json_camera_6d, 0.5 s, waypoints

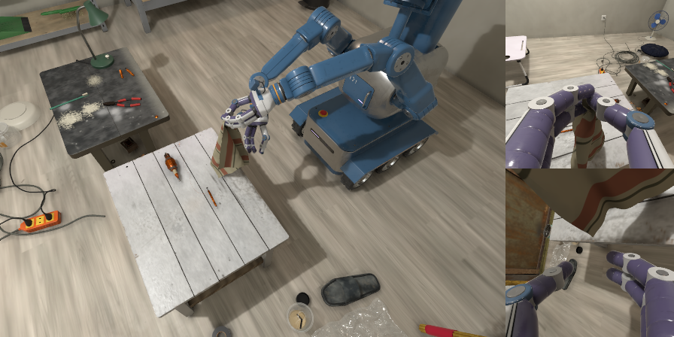R 14 -71 1039, -3 99 12, -59 -11 80, 40, tips 0 -29 145, 12 28 147, -12 28 147. L -76 -150 834, -90 39 18, -23 -80 55, 0, tips 0 5 144, 12 -3 145, -12 -7 146. Camera 1266, 1 -56 -83
{"right": {"position": [0.014, -0.071, 1.039], "rotation": [-0.804, 0.050, -0.592, -0.594, -0.110, 0.797], "gripper": 0.040, "thumb": [0.000, -0.029, 0.145], "index": [0.012, 0.028, 0.147], "middle": [-0.012, 0.028, 0.147]}, "left": {"position": [-0.076, -0.150, 0.834], "rotation": [-0.362, -0.452, -0.815, -0.234, -0.803, 0.549], "gripper": 0.000, "thumb": [0.000, 0.005, 0.144], "index": [0.012, -0.003, 0.145], "middle": [-0.012, -0.007, 0.146]}}

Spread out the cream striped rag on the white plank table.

{"right": {"position": [0.010, -0.026, 1.026], "rotation": [-0.909, 0.045, -0.414, -0.416, -0.126, 0.901], "gripper": 0.040, "thumb": [0.000, -0.029, 0.145], "index": [0.012, 0.028, 0.147], "middle": [-0.012, 0.028, 0.147]}, "left": {"position": [-0.076, -0.150, 0.834], "rotation": [-0.362, -0.452, -0.815, -0.233, -0.803, 0.549], "gripper": 0.000, "thumb": [0.000, -0.005, 0.139], "index": [0.012, 0.002, 0.142], "middle": [-0.012, 0.002, 0.142]}}
